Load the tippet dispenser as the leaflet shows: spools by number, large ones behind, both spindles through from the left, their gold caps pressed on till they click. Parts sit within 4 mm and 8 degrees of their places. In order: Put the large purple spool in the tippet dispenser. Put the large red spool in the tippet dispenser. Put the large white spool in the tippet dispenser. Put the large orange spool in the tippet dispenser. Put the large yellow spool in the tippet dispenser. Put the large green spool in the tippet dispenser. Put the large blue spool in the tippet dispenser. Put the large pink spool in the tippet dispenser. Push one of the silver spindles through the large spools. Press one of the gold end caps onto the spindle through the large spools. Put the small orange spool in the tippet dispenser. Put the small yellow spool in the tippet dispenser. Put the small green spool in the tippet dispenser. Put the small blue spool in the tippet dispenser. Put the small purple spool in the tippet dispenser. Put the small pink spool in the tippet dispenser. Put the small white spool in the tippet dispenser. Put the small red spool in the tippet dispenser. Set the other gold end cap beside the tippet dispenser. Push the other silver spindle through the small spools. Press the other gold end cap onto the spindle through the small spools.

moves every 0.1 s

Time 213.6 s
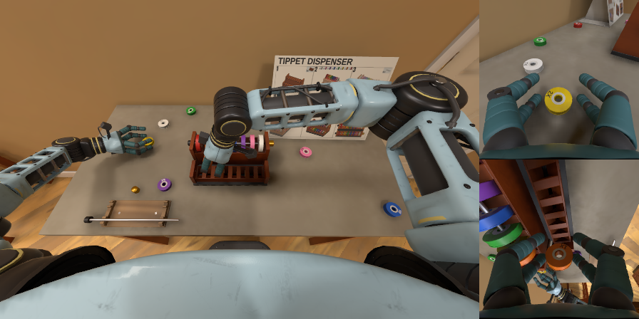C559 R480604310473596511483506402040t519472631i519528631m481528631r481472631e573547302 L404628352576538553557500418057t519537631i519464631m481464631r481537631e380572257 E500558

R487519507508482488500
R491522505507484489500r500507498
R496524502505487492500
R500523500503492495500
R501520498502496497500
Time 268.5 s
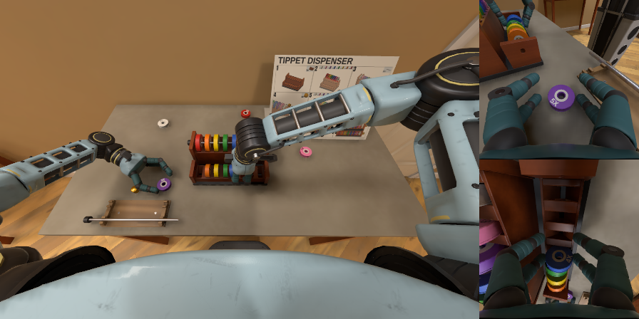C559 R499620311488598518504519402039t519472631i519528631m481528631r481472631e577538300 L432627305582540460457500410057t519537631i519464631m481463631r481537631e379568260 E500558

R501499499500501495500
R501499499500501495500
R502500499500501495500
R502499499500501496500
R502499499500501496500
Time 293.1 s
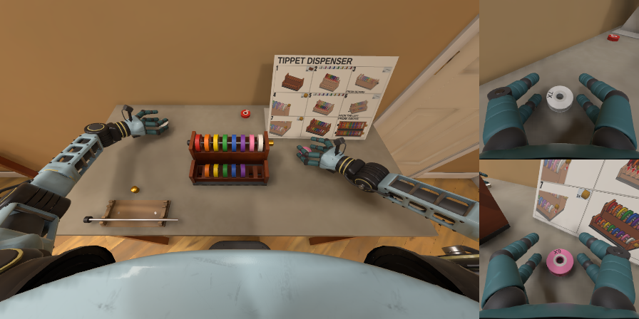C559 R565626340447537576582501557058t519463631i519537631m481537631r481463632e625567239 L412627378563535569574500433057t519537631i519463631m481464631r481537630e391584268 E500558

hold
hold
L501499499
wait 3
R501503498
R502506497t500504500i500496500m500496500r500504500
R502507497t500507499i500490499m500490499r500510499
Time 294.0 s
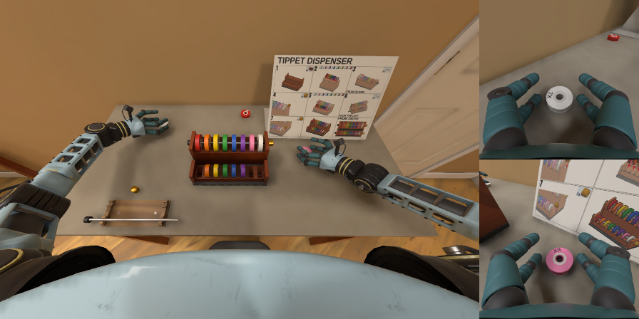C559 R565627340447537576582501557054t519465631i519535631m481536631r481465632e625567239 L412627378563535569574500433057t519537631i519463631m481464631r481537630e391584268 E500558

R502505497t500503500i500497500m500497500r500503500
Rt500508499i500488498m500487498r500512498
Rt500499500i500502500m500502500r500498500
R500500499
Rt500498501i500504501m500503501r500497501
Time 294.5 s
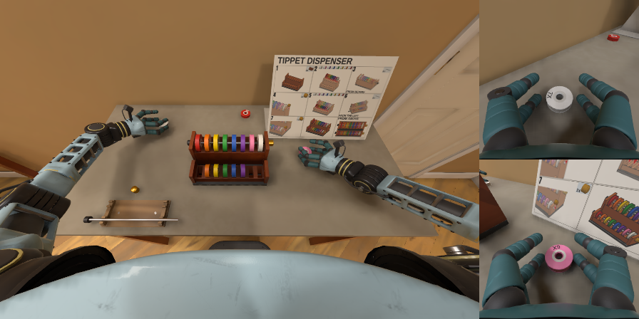C559 R566628340447537576582501557047t519468631i519531631m481532631r481468631e625567239 L412627378563535569574500433057t519537631i519463631m481464631r481537630e391584268 E500558

Rr500499500
hold
Rt500504500i500496500m500496500r500504500
Rt500506498i500491498m500491498r500510498
Rt500514497i500479495m500479495r500521495
Rt500518495i500473491m500473491r500527491
Rt500496501i500505501m500500501r500500501
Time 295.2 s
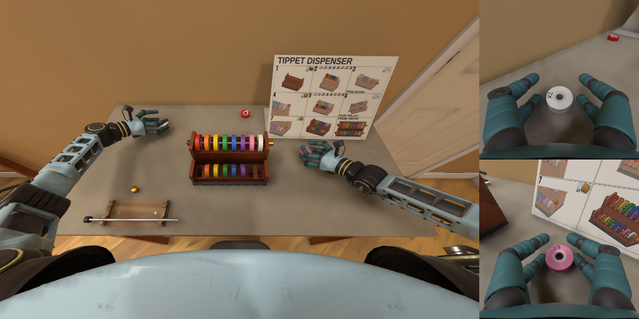C559 R566628340447537576582501557016t519482628i519514627m481528631r481473631e625568239 L412627378563535569574500433057t519537631i519463631m481464631r481537630e391584268 E500558

hold
Ri500517505
Rt500496501m500499500r500501500
Rm500498500
hold
Rr500502499
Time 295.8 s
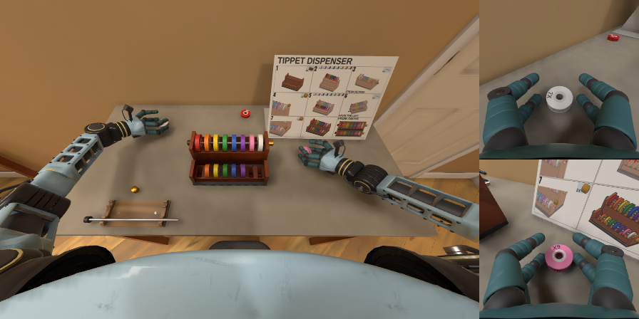C559 R566628340447537576582501557039t519472631i519527631m481529632r481471632e625568239 L412627378563535569574500433057t519537631i519463631m481464631r481537630e391584268 E500558

Rm500498499
Rm500497499
R499499498
Rr500503499
hold
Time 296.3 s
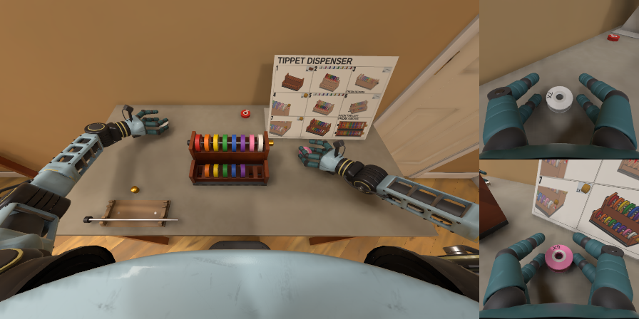C559 R565628339447537576582501557039t519472631i519528631m481529631r481471631e625568239 L412627378563535569574500433057t519537631i519463631m481464631r481537630e391584268 E500558

hold
R499493499
R500486498m500497500r500503500
R500480498
R501478498m500496500r500504500
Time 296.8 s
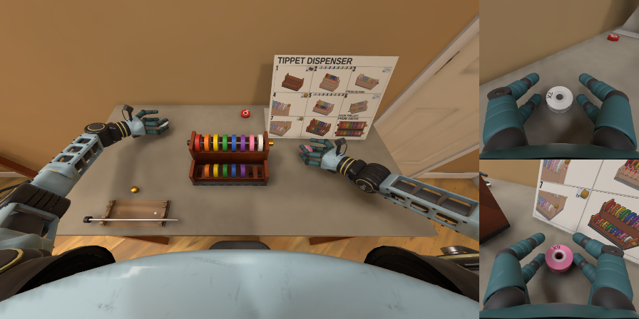C559 R565625339447537576583501556039t519472631i519528631m481529631r481471631e625565239 L412627378563535569574500433057t519537631i519463631m481464631r481537630e391584268 E500558

R500484498m500496499
hold
hold
R500498499
hold
Rr500505499
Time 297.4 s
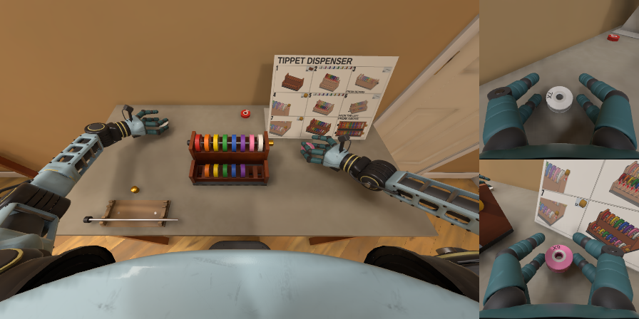C559 R565621339447537576582501557039t519472631i519528631m481529631r481471631e626562239 L412627378563535569574500433057t519537631i519463631m481464631r481537630e391584268 E500558

hold
R497495500498501500500m500496499
R493488502494502501500
R487482503488504501500
R482479502483506501500
R481479498480507501500m500495500r500505499
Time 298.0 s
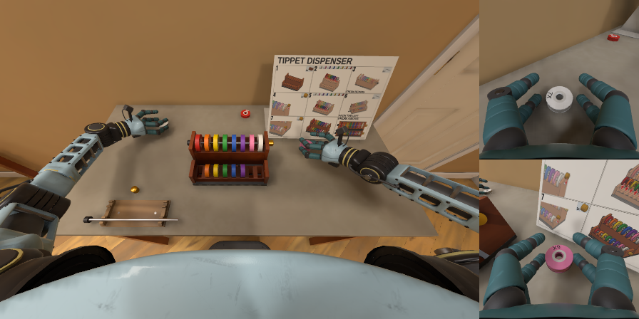C559 R562617341450545574585508553039t519472631i519528631m481529631r481471631e625565238 L412627378563535569574500433057t519537631i519463631m481464631r481537630e391584268 E500558

R483479494478508500500
R485481491478509500500
R486482490478510500500r500505499
R487484489479511499500m500495499
R488486488479511499500
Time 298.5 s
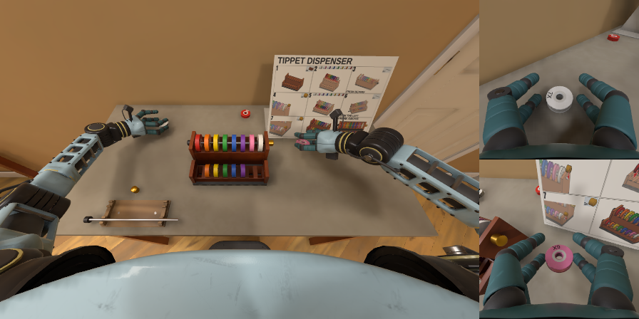C559 R556610338459567562590523536039t519472631i519528631m481529631r481472631e623572241 L412627378563535569574500433057t519537631i519463631m481464631r481537630e391584268 E500558

R489487487479511498500r500506500
R490488486480512498500
R490488486480513498500m500495499
R490489486481514498500
R490489486481515498500r500505499
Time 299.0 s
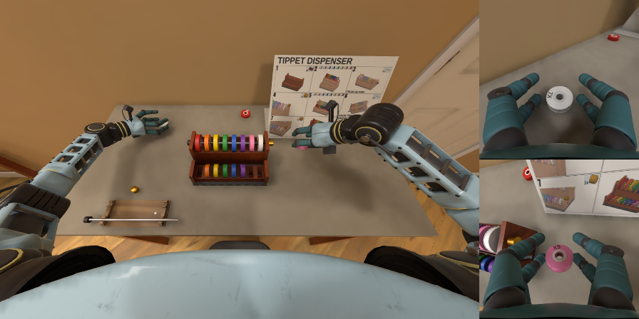C559 R552605332470583547595528512039t519472631i519528631m481529631r481472632e618579252 L412627378563535569574500433057t519537631i519463631m481464631r481537630e391584268 E500558

R490490486481515498500
R489490486482516498500
R488491485483517497500m500494498r500505498
R487491485484518497500
R487492484485518497500e482498531
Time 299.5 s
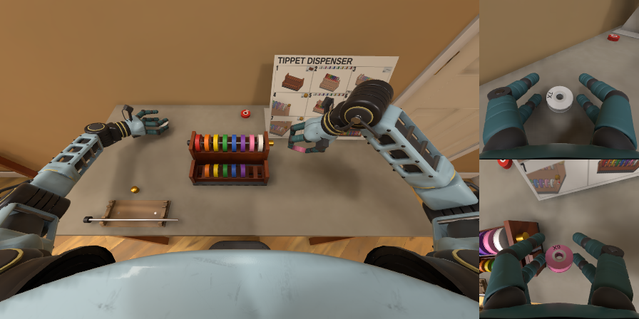C559 R547601326482594530596524482039t519472631i519528631m481528631r481472631e610583265 L412627378563535569574500433057t519537631i519463631m481464631r481537630e391584268 E500558

R486492484487519498500e486493527
R486493484488520499500e489489524
R485493484491522501500e491489520
R484494483493523503500m500495499e494490515
R483495483496523504500e496490512
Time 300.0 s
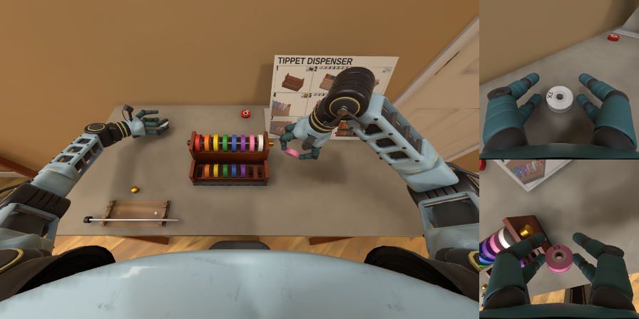C559 R541599320490598519586518451039t519472631i519528631m481528631r481472631e606579275 L412627378563535569574500433057t519537631i519463631m481464631r481537630e391584268 E500558

R481495483497523504500m500495500r500506499e495491511
R480496484497523505500e494491512
R478498484497523505500e493492513
R477501485497523505500e491493514 L501499499
R477502487498523505500e489493515
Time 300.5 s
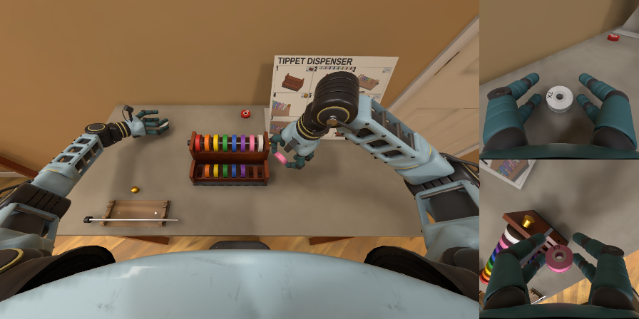C559 R533598313490598518563520425039t519472631i519528631m481528631r481472631e603576280 L412627378563535569574500433057t519537631i519463631m481464631r481537630e391584268 E500558

R475503489498523505500m500494499e487493516
R474505491498524505500e485493516
R473508492497524505500e483494516
R472512493497523505500e482495516
R473517495497523505500e484494514
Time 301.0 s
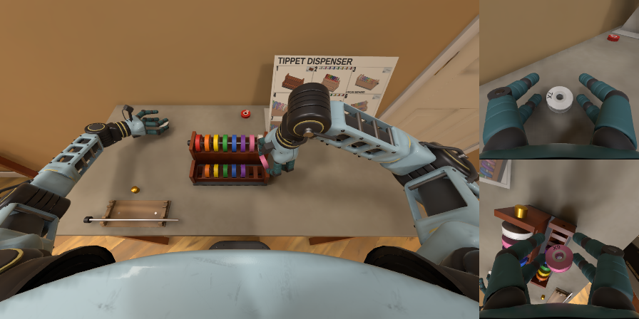C559 R522601310491598518533520408039t519472631i519528631m481528631r481472631e597573287 L412627378563535569574500433057t519537631i519463631m481464631r481537630e391584268 E500558

R474522498498522505500e485496512
R480525501498520504500r500506500
R486527503499516503500
R493524503499511503500
R498520503
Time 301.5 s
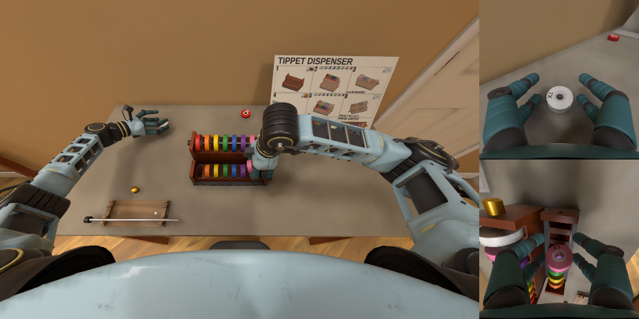C559 R513611310491598518506518402039t519472631i519528631m481528631r481472632e592574290 L412627378563535569574500433057t519537631i519463631m481464631r481537630e391584268 E500558

R500513501
hold
Rm500494498r500506498
hold
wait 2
Rr500505499
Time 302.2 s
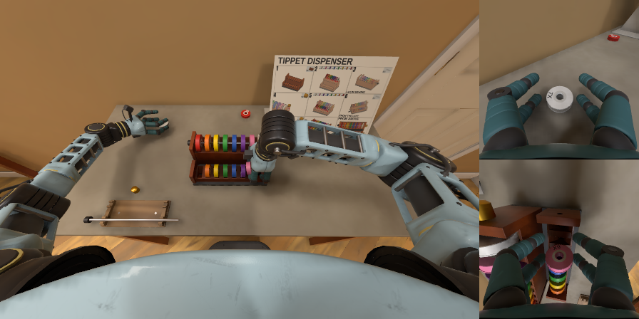C559 R513614311490598518504519402039t519472631i519528631m481528631r481472631e592576289 L412627378563535569574500433057t519537631i519463631m481464631r481537630e391584268 E500558

R502499499
hold
Rm500494499
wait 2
R502500500
R503502500m500494500
R503504501
R503506501
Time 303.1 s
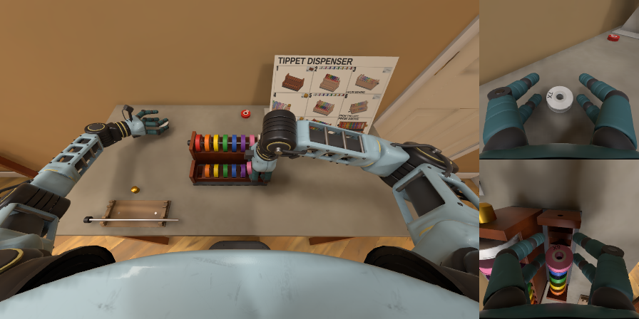C559 R514615311490598518504519402039t519472631i519528631m481528631r481472631e593576288 L412627378563535569574500433057t519537631i519463631m481464631r481537630e391584268 E500558

R502506500
R501506500
R501505499
R501505499
R501505499
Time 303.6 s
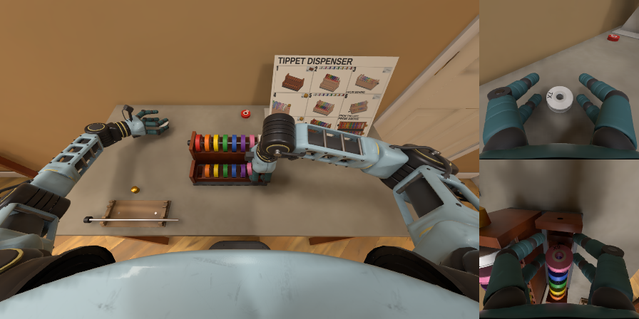C559 R514617311490598518504519402039t519472631i519528631m481528631r481472631e593577287 L412627378563535569574500433057t519537631i519463631m481464631r481537631e391584268 E500558

R501505499
R501506499
R501506499m500494498
R501505499
hold
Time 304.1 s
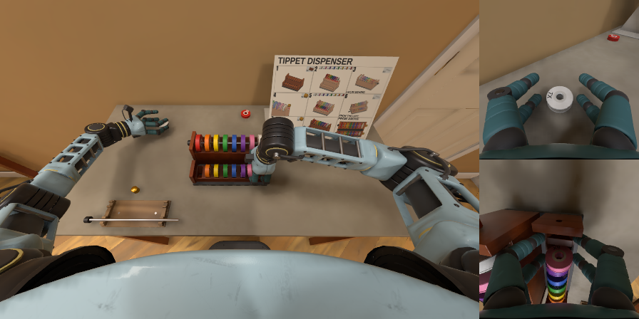C559 R514620312490598518504519402039t519472631i519528631m481528631r481472631e593578287 L412627378563535569574500433057t519537631i519463631m481464631r481537631e391584268 E500558

hold
Rm500494499
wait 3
R501499499500501498500
R502498499500501496500
R502498498500501494500r500506499
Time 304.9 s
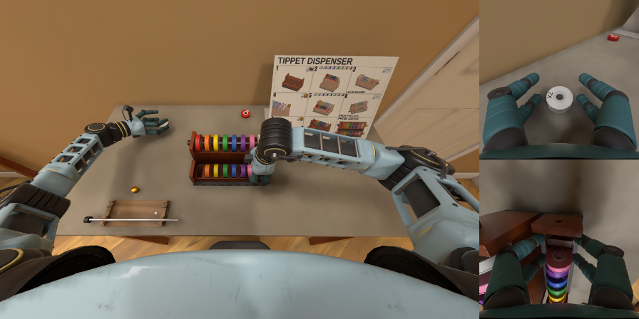C559 R514620311493598518504518402039t519472631i519528631m481528631r481472631e593578287 L412627378563535569574500433057t519537631i519463631m481464631r481537630e391584268 E500558

R502498498500501493500
R502498498500501493500
R502498498500501493500
R502499497500501494500e491493508
R502499497501501494500
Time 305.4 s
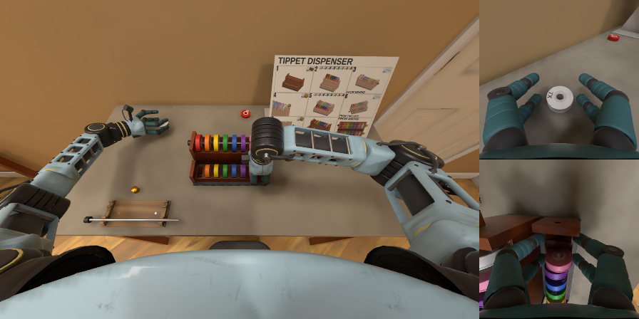C559 R515620311502598518504518402039t519472631i519527631m481528631r481472631e589577290 L412627378563535569574500433057t519537631i519463631m481464631r481537630e391584268 E500558

hold
Ri500501500
Rm500495500
hold
hold
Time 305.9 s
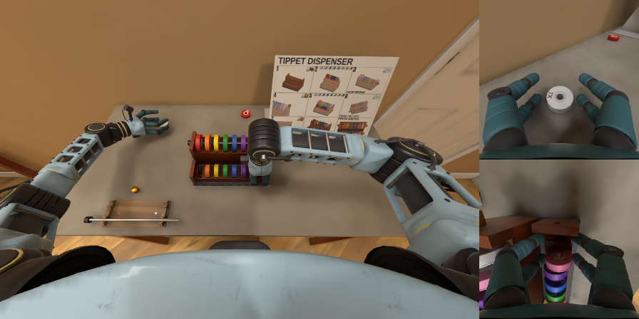C559 R515620311505598519504519402039t519472631i519527631m481528631r481472631e588575291 L412627378563535569574500433057t519537631i519463631m481464631r481537631e391584268 E500558

Rt500494500i500508500m500501500r500499500
Ri500510499m500502499r500498500
Ri500510499m500503499r500497500
Rm500503499r500496500
Ri500500501m500504500r500496500
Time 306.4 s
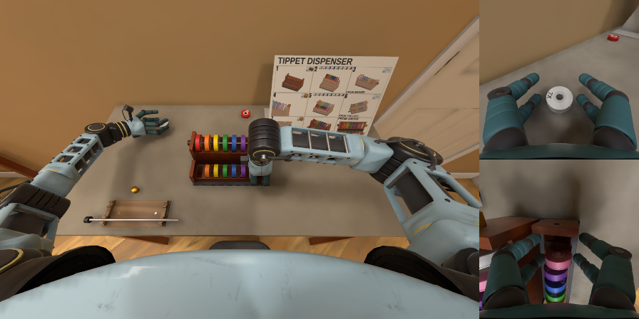C559 R515619311505598519504518402054t518467631i519537630m481531631r481469631e587575292 L412627378563535569574500433057t519537631i519463631m481464631r481537630e391584268 E500558

Ri500498500
Rt500499500i500497500r500498500
Ri500498500
hold
hold
R501494499e500493504
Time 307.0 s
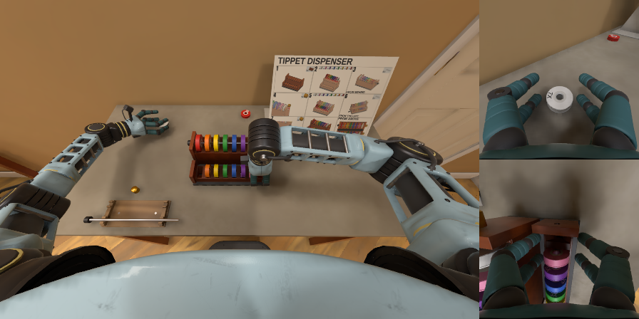C559 R515619311505598519504518402052t518466631i519534631m481533631r481466631e587575292 L412627378563535569574500433057t519537631i519463631m481464631r481537630e391584268 E500558

R500488499e499487506
R500480498e499479509
R500473498e500473509
R507464497e506464507
R515458498499501501500e516458502
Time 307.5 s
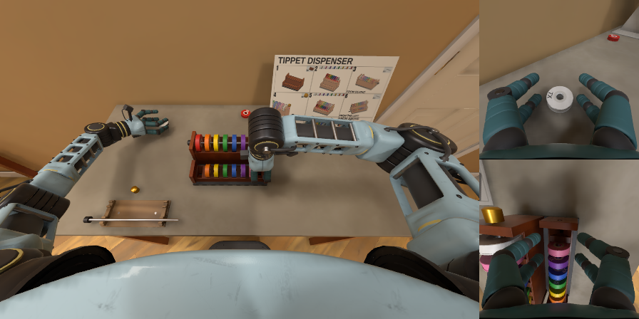C559 R515611310505598519504519402052t518466631i519534631m481533631r481466631e588567295 L412627378563535569574500433057t519537631i519463631m481464631r481537630e391584268 E500558

R530462499498501502500
R543471502498501504500
R553483508497500506500
R558493513497500507500
R558502518497501508500
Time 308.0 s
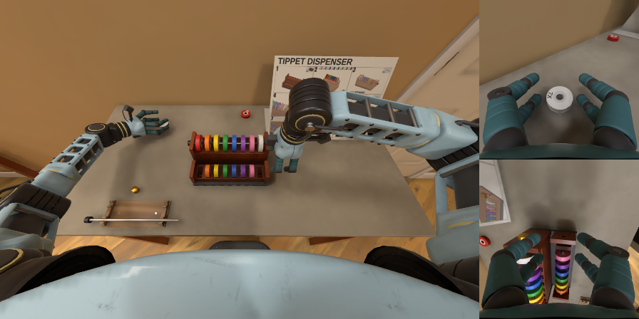C559 R531600312499599516503516401052t518466631i519534631m481533631r481466631e605558285 L412627378563535569574500432057t519537631i519463631m481464631r481537630e391584268 E500558

R557507520497501508500
R557512515497501508500
R558514509497500508500
R558516500498500507500
R556516495498500506500
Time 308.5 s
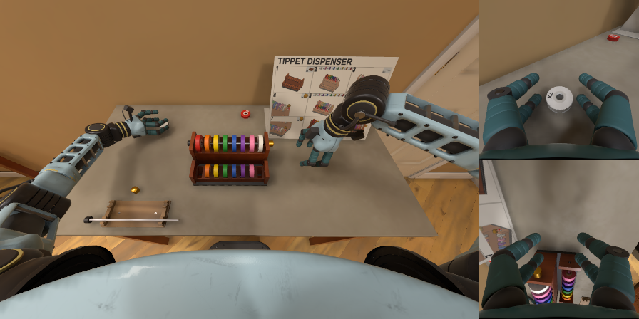C559 R555605318487598511500512401052t518466631i519534631m481533631r481466631e621556263 L412627378563535569574500432057t519537631i519463631m481464631r481537630e391584268 E500558

R547515493498501504500
R536512495499501503500
R521507497
hold
hold
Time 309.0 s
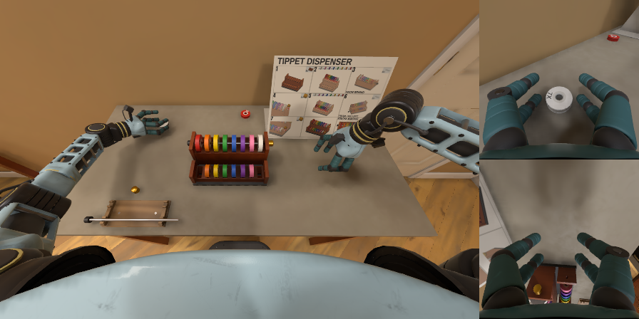C559 R568610317482598510499510401052t518466631i519534631m481533631r481466631e625553250 L412627378563535569574500433057t519537631i519463631m481464631r481537630e391584268 E500558

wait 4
R499500499
hold
hold
hold
L501501499
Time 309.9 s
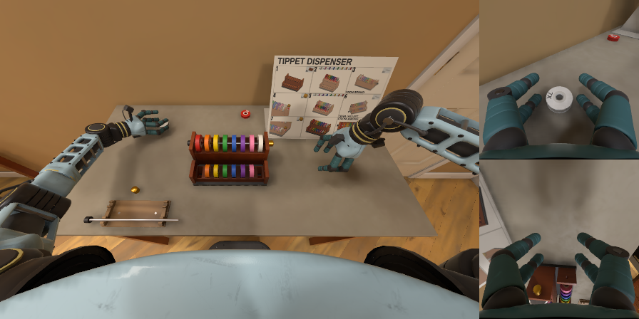C559 R568610317483598510499510401052t518466631i519534631m481533631r481466631e625554251 L412627378563535569574500433057t519537631i519463631m481464631r481537630e391584268 E500558

L502503500i500501500m500501500r500499500
L502505500t500494499i500510499m500510499r500490499
L502504500t500497500i500504500m500503500r500496500
L502502500t500491499i500513498m500513498r500487498
Lt500500501i500498501m500498501r500502501
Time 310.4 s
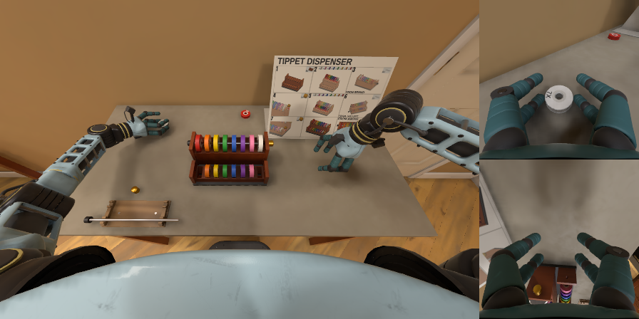C559 R568610317483598510499510401052t518466631i519534631m481533631r481466631e625554251 L413629378563535569574500433046t519532630i519470631m481470630r481530630e392585269 E500558

Lr500503501
Lt500502501i500496501m500497501r500503501
Lm500499500
Lt500496500i500504500m500504500r500496500
Lt500493498i500510498m500510498r500490498
Lt500497500i500503500m500504500r500497500
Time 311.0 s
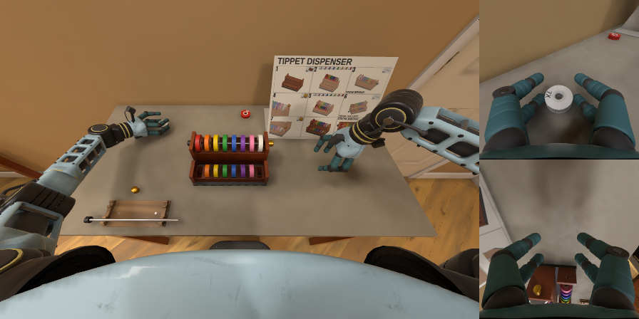C559 R568610317483598510499510401052t518466631i519534631m481533631r481466631e625554251 L413629378563535569574500433041t519529631i519472631m481471631r481529631e392585269 E500558

Lt500494499i500510498m500510498r500490498
Lt500501500i500498500m500501500r500499500
Lt500501500
Lt500503501i500495501r500499501
Lm500502500
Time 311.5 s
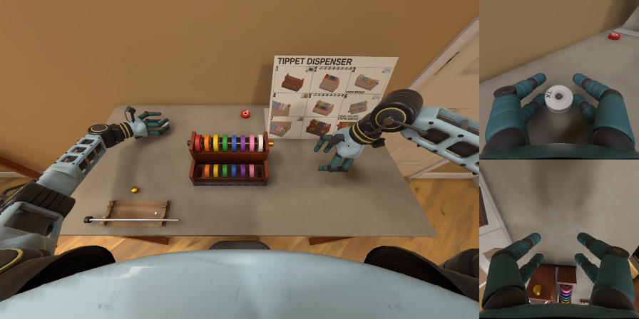C559 R568610317483598510499510401052t518466631i519534631m481533631r481466631e625554251 L413629378563535569574500433039t519528631i519473631m481471631r481530631e392585269 E500558

hold
Lr500497500
Lm500503500
L500496499
L500489499r500497499
L500482499
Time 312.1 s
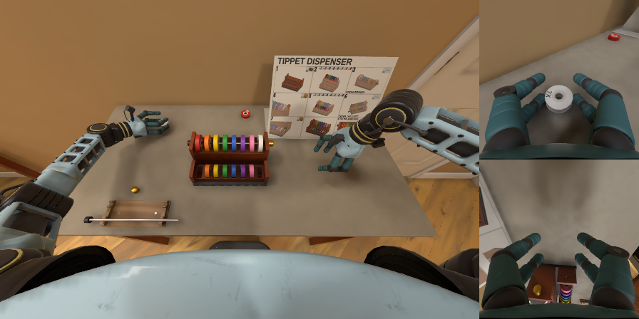C559 R568610317483598510499510401052t518466631i519534631m481533631r481466631e625554251 L413627378563535569574500433040t519528631i519472631m481471631r481529632e392585269 E500558

L500478499m500504500
L500481499r500497499
L500487499m500504499r500496499
hold
Lm500504499
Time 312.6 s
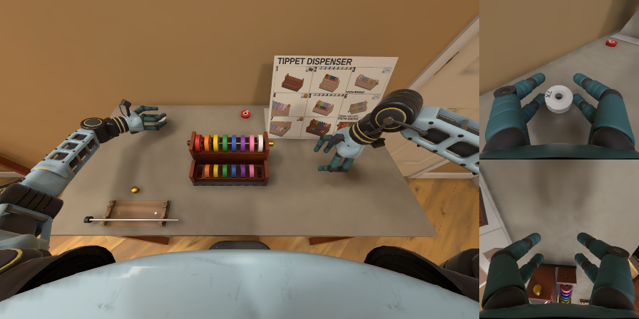C559 R568610317483598510499510401052t518466631i519534631m481533631r481466631e625554251 L413622378563535569574500433040t519528631i519472631m481471631r481529631e389582267 E500558

hold
hold
L505489497500500501500
L511478494500500504500m500505499
L522468488500500507500r500495499
L532465482500500510500
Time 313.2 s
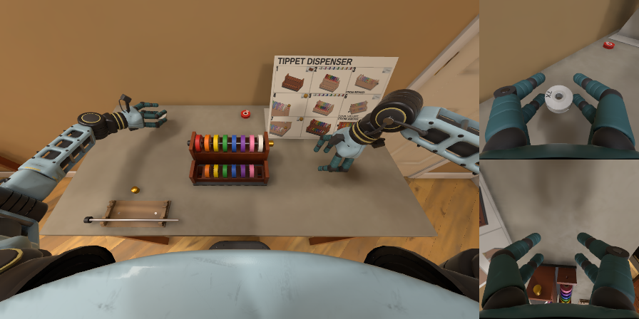C559 R568610317483598510499510401052t518466631i519534631m481533631r481466631e625554251 L417615376561538569574503433040t519528631i519472631m481471631r481529631e386579264 E500558

L539466477500500512500
L543468475500500513500
L545471473499501515500
L546473473498501516500
L547475473498502517500m500506499
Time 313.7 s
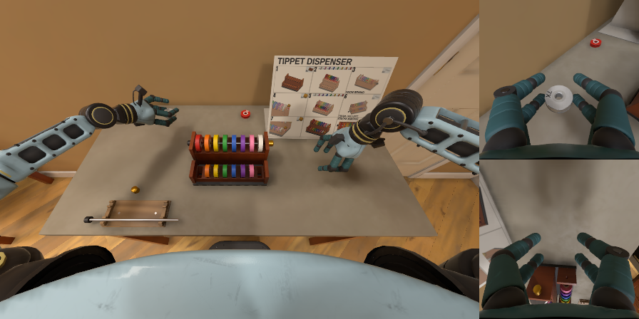C559 R568610317483598510499510401052t518466631i519534631m481533631r481466631e625554251 L435603366552551569572518433040t519528631i519472631m481471631r481529631e377565258 E500558

L547476473498502517500
L548477474497502518500
L548477474497502519500r500495500
L548478473497502520500m500506498e513499529
L548480473496503521500
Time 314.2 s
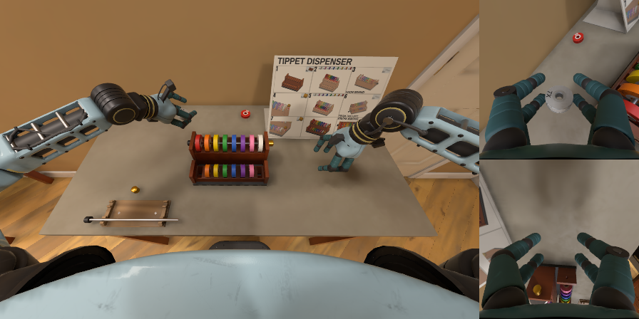C559 R568610317483598510499510401052t518466631i519534631m481533631r481466631e625553251 L454594355538566565562534429040t519528631i519472631m481472631r481529632e379561264 E500558

L549482472496503521500r500494499
L551484472494504521500
L551485471494505521500m500505499
L550487470493505521500
L549489469492506521500r500493499e551487549
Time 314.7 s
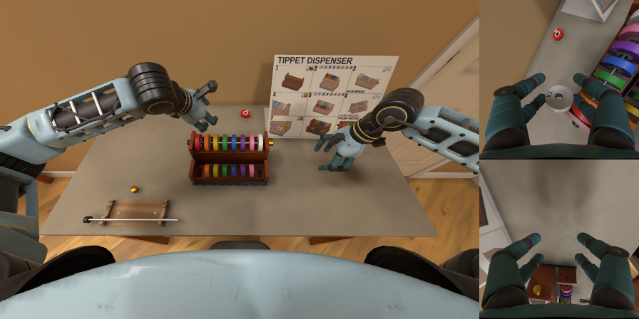C559 R568609317483598510499510401052t518466631i519534631m481533631r481466631e625553251 L475588344519579558546545423040t519528631i519472631m481472630r481529631e392560283 E500558

L549492468492506520500
L549494468491506520500m500505500
L548496468491506519500r500493498
L549497468491506518500e565477529
Re500502502 L549498467491506517500e565465522
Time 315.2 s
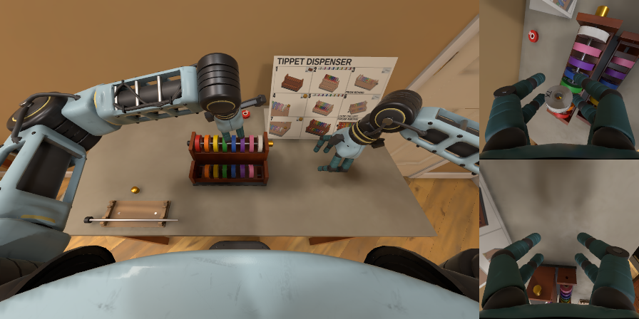C559 R568610317483598510499510401052t518466631i519534631m481533631r481466631e625554251 L495587331500589546527545414040t519528631i519472631m481471631r481527631e417555299 E500558

L548502466491506516500e564455514
L546505466490506515500r500495499e564454506
L544509466490506514500e562463500
L541514467491505513500
L537523470491505511500
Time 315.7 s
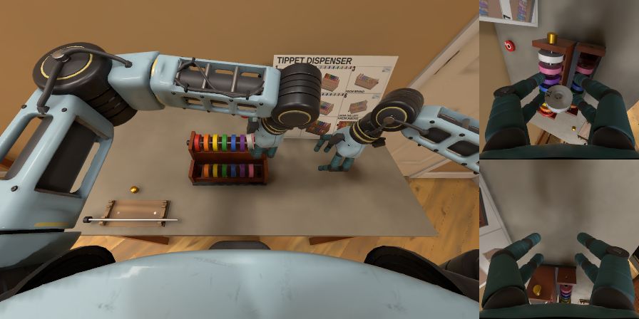C559 R568609317483598510499510401052t518466631i519534631m481533631r481466631e625553251 L513590317483592535510537408040t519528631i519472631m481471631r481527631e444538303 E500558

L532532474492505510500m500507499
L523538482493504508500
L514539490494503506500
L507535496496502504500m500507498r500495499
L502530499497502503500
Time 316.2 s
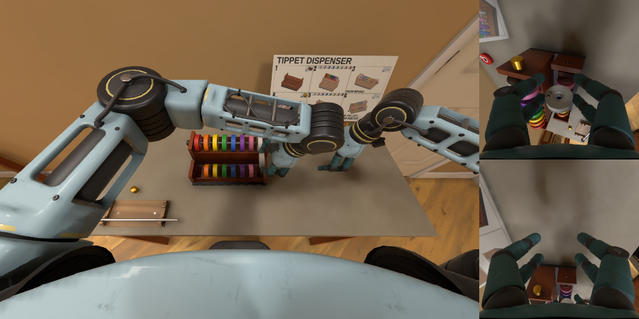C559 R568609317483598510499510401052t518466631i519534631m481533631r481466631e624553251 L521605311474593527502529404040t519528631i519472631m481472631r481528631e459545301 E500558

L501523501498501502500r500496499
L500516501
L499509501
hold
L499501499r500494500
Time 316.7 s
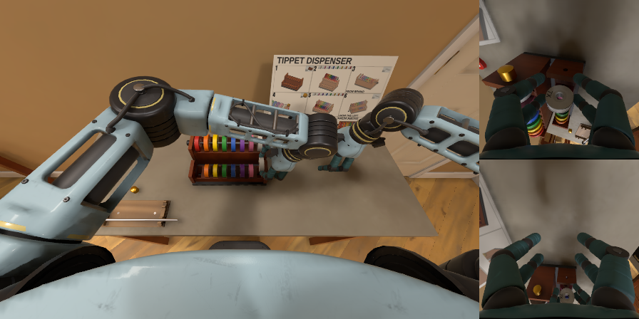C559 R568609317483598510499510401052t518466631i519534631m481533631r481466631e624553251 L522611312473593526501527404040t519528631i519472631m481473631r481529631e461548300 E500558

hold
hold
Lm500505499
hold
L498499499m500505500r500493499
hold
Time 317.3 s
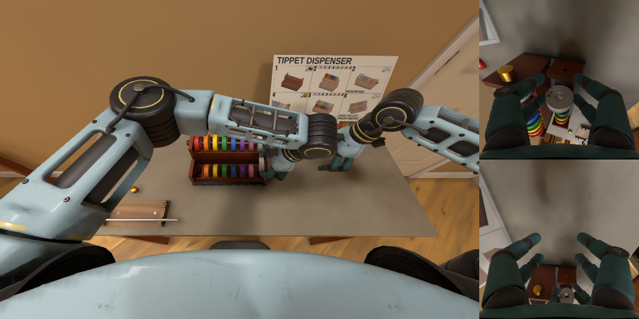C559 R568609317483598510499510401052t518466631i519534631m481533631r481466631e624553251 L522611312473593526501527404040t519528631i519472631m481472631r481528632e461548300 E500558

hold
Lr500494498
L499500499r500494498
hold
hold
L498500498
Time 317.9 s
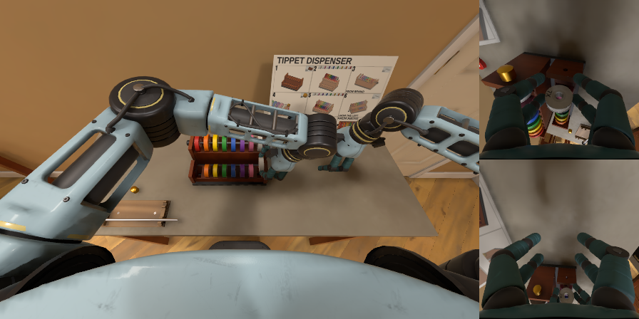C559 R568609317483598510499510401052t518466631i519534631m481533631r481466631e624553251 L521611312473593526501527404040t519528631i519472631m481472632r481528631e460548301 E500558

L498502496e499497500
L497503496m500506498
L498505496
L499506498
L499506499
